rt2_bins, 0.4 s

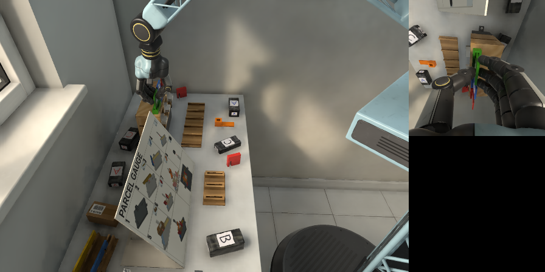R 802 384 266, 18 -6 -98, 65 75 7, 0, tips 0 -13 175, 30 11 178, 0 10 178, -30 8 178. Base. Camera 17 814 840, 57 -48 -67, -65 -76 0

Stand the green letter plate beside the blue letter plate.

0 129 128 124 128 128 128 255 128 128 128 128 128 128 128 128 128 128 128 128 128 128 128
